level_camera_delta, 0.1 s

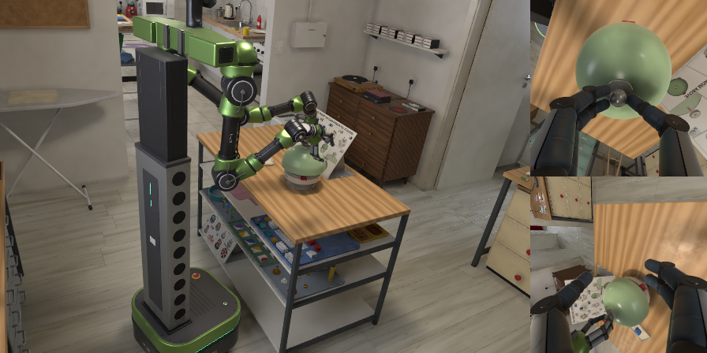R 340 765 1736, 53 78 33, -58 62 -53, 72, tips 0 -45 146, 12 44 147, -12 44 147. L 288 846 2025, -5 100 -7, 52 8 85, 21, tips 0 20 144, 12 -19 146, -12 -19 146. Base. Camera 1093, 4 47 88, 100 -9 0

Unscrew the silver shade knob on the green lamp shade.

R500500500t500500500i500500500m500500500 L501500501501562498501t500500500i500500500m500501500 B500500500
